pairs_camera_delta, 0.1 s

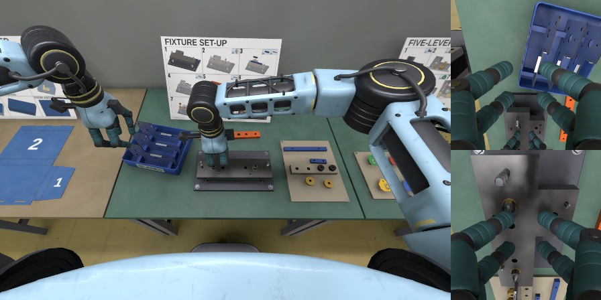R -19 20 563, 11 53 84, 0 -85 53, 22, tips 19 -19 131, 19 19 131, -19 20 131, -19 -20 131. L -270 -34 477, 0 53 85, 0 -85 53, 25, tips 19 21 131, 19 -21 131, -19 -21 131, -19 20 131. Base. Head 0 58. Camera 588, 0 -53 -85

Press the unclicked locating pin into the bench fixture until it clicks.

R: position x=+5 y=-12 z=-16 rotation rx=+0.5 ry=+0.5 rz=-0.3 grip=+7 thumb thumb_x=+1 thumb_y=-7 thumb_z=+1 index index_x=+0 index_y=+1 index_z=+0 middle middle_x=+0 middle_y=+1 middle_z=+0 ring ring_x=+0 ring_y=-1 ring_z=+0 | L: position x=+0 y=-1 z=+1 grip=-1 thumb thumb_x=+0 thumb_y=+0 thumb_z=+0 index index_x=+0 index_y=+0 index_z=+0 middle middle_x=+0 middle_y=+0 middle_z=+0 ring ring_x=+0 ring_y=+1 ring_z=+0 | base forward=+0 left=+0 turn_left=+0.0
